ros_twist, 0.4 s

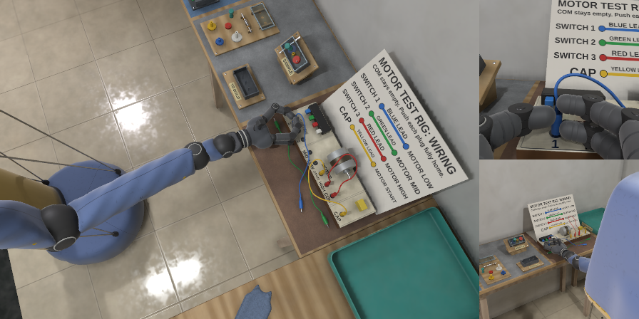R 1003 -208 62, 100 1 -9, 0 -100 -1, 2, tips 0 -15 159, 15 6 161, -15 11 160. Base. Camera 654 -548 1081, 11 27 -96, 92 -39 0

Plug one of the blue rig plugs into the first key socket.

twist: {linear: {x: -0.001, y: 0.001, z: -0.007}, angular: {x: 0.00, y: 0.00, z: 0.00}}
gripper: {position: 0.000}
thumb: {thumb_x: 0.000, thumb_y: 0.000, thumb_z: 0.000}
index: {index_x: 0.000, index_y: 0.000, index_z: 0.000}
middle: {middle_x: 0.000, middle_y: 0.000, middle_z: 0.000}
cmd_vel: {linear: {x: 0.000, y: 0.000}, angular: {z: 0.000}}
